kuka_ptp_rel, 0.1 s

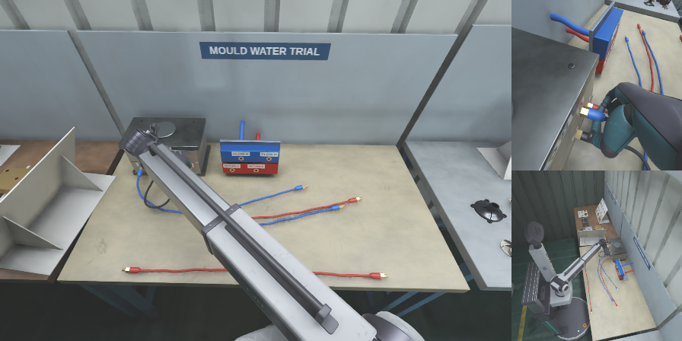R joints -45 87 295 -28 -88 150, 692 496 99, 42 28 -86, -4 -94 -33, 0, tips 16 36 103, 19 60 104, 7 33 70, -8 29 65, -17 31 56. Torso joints 695. Base. Camera 30 175 822, 67 1 -75, 2 -100 0

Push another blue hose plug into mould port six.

PTP_REL {A1 0.08, A2 -0.01, A3 1.0, A4 0.01, A5 0.04, A6 -0.07}
